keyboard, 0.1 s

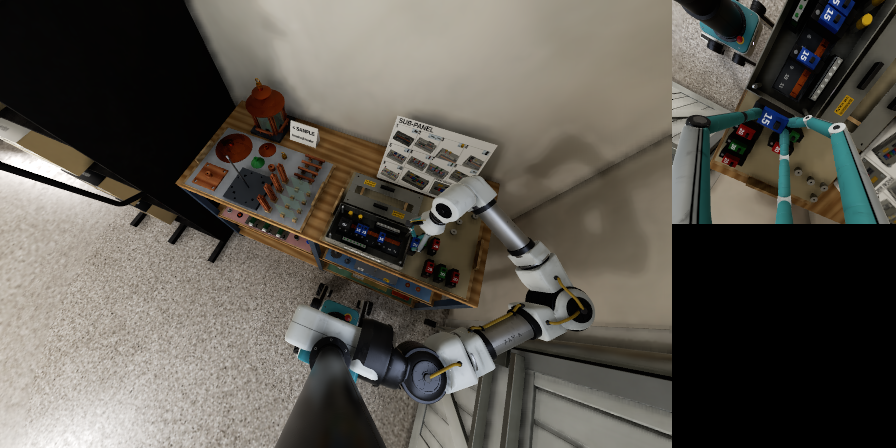R 305 818 269, 1 100 0, 39 0 92, 30, tips 0 -43 199, 9 6 200, -9 6 199. Base. Camera 989, -1 93 37, 100 1 0

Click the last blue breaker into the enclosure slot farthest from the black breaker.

> a5 f5 w3 x15
